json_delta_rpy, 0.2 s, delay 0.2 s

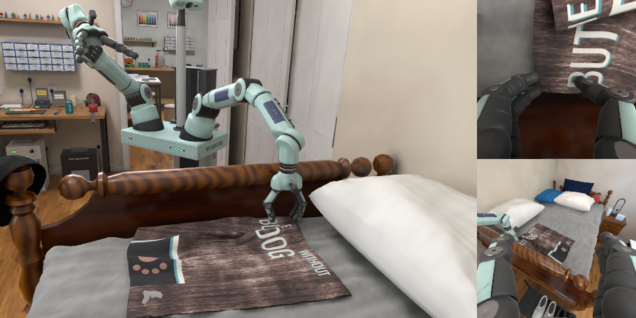R 709 242 1450, 30 87 -39, 94 -33 0, 152, tips 0 -92 177, 15 91 178, -15 91 178. L 455 815 909, -1 1 -100, 70 -71 -1, 65, tips 0 45 176, 15 -43 178, -15 -42 178. Camera 1598 1186 1526, -85 -42 -32, -46 89 5

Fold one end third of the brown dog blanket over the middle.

{"right": {"position": {"x": 0.0, "y": -0.1, "z": 0.0}}, "left": {"position": {"x": 0.1, "y": -0.1, "z": 0.0}, "grip": 0.27, "thumb": {"thumb_x": 0.0, "thumb_y": -1.9, "thumb_z": 0.1}, "index": {"index_x": 0.0, "index_y": 1.5, "index_z": 0.1}, "middle": {"middle_x": 0.0, "middle_y": 3.0, "middle_z": -0.1}}}
